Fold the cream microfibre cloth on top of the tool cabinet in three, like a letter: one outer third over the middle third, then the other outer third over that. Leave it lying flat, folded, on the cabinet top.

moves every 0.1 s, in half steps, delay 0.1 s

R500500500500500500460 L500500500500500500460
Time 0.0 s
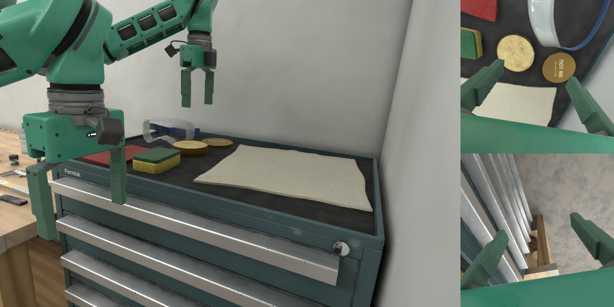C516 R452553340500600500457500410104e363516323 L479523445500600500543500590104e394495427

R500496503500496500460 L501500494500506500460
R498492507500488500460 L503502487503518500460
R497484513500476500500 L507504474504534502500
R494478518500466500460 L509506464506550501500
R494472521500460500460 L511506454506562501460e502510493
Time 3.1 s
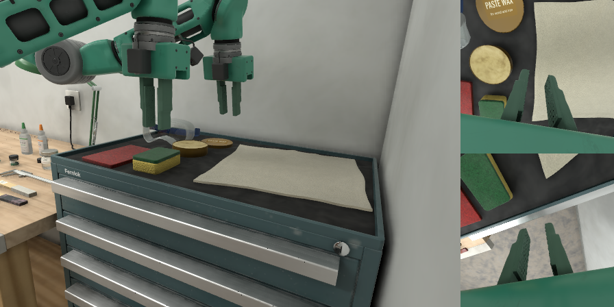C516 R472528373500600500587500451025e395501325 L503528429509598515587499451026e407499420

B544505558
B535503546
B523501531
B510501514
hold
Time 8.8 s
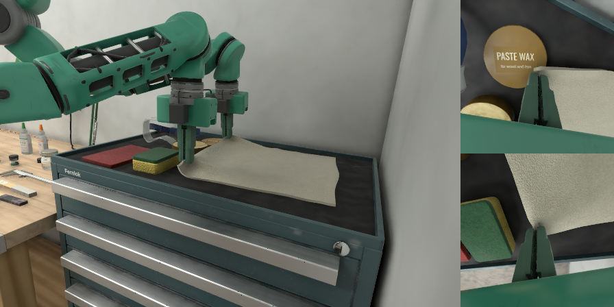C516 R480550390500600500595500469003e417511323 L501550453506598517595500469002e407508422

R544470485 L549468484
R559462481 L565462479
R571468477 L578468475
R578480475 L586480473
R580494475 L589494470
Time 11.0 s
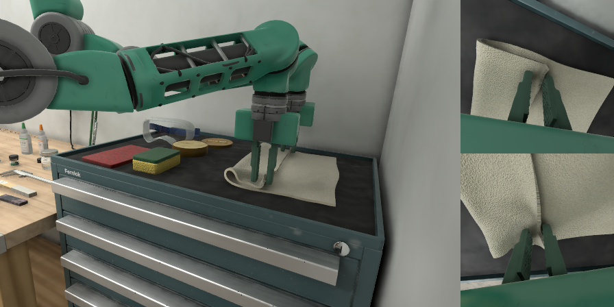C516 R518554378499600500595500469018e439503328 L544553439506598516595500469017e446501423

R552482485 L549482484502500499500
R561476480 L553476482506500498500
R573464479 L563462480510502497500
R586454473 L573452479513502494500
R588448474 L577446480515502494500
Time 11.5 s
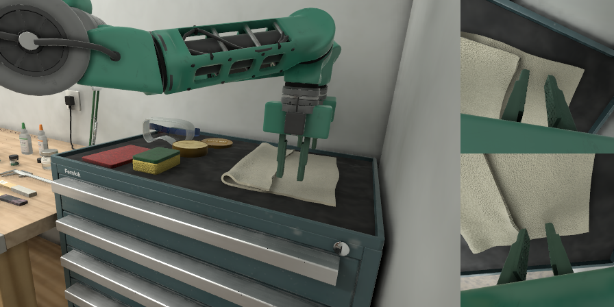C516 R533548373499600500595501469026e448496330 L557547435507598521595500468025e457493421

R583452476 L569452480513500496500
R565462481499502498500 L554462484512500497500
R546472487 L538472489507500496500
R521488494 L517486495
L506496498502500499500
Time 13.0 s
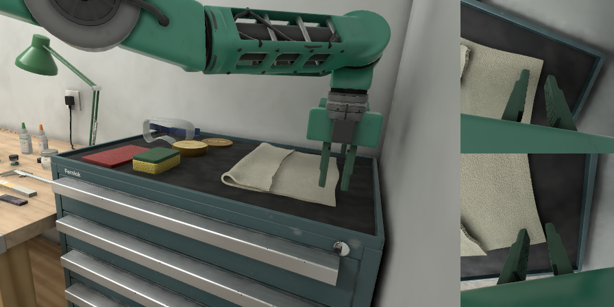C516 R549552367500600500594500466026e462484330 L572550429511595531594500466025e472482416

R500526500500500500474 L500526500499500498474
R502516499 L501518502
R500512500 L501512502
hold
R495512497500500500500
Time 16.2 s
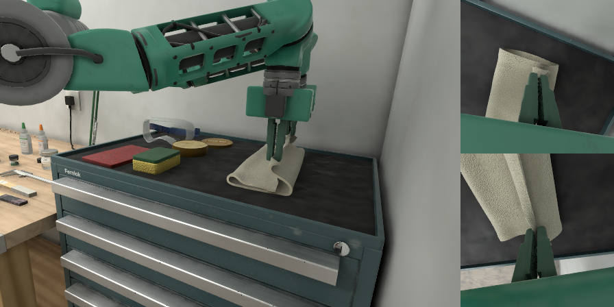C516 R521544377500600500594500466004e442499329 L542542441512595530594499466003e442502421

R447538519500500500514 L443538521501500502515
R458534514e478520496 L453534518e453510503
R470526511 L467526514
R485514506 L481514508
hold
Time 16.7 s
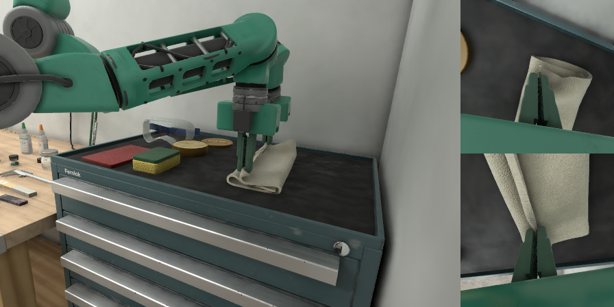C516 R509551382500600500594500466004e434506328 L529550446511595531594500466003e429506422

hold
hold
hold
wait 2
R487498504 L488498503
R473494508500500500540 L475494507500500500540
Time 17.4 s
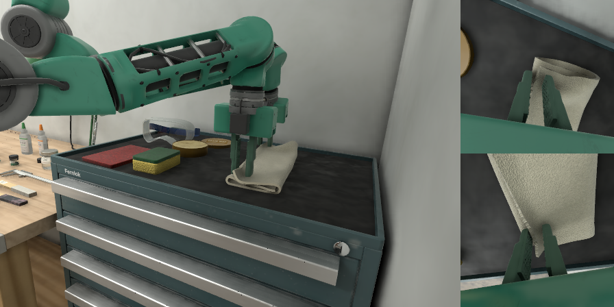C516 R509552382500600500594500466018e433506328 L528551446511595531594500466018e428507422

R464484513500500500540 L464484511500500500540
R468470511500500500540 L466470512500500500540
R478444509500500500540 L479446508500500500540
R488424503500500500540 L488426503500500500540
R496416501500500500540 L496416501500500500540
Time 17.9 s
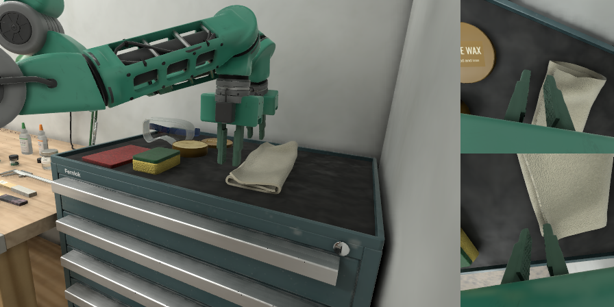C516 R501546384500600500594500466023e429506328 L521545448511595531594500466026e422507422

R496424501501500502539 L494422502500500500535
R497438503 L496438501
R498458501 L498458501
R498478501498500501500 L500478500
L498492501
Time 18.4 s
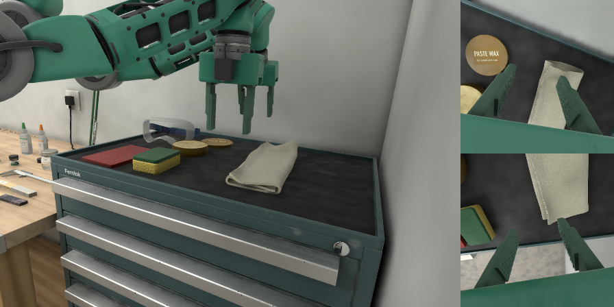C516 R501529385500600501594500466067e431499329 L520527448512594531594499466069e424501422

R500500500
hold
hold
hold
hold
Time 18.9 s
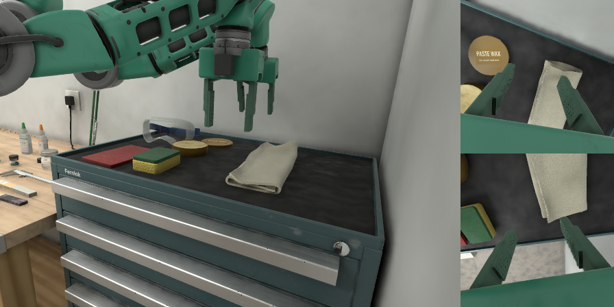C516 R500528385500600500594500466070e431498330 L520526448512594531594500466070e425501422

hold
hold
hold
hold
hold
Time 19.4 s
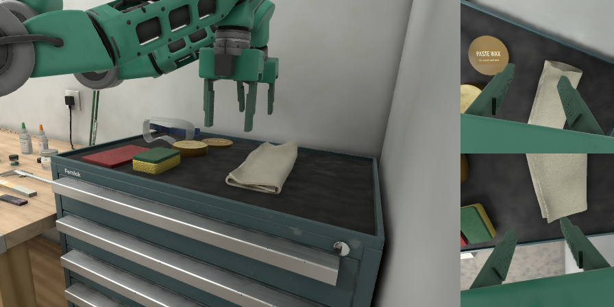C516 R500528385500600500594500466070e431498330 L520526448512594531594500466070e425501422

done
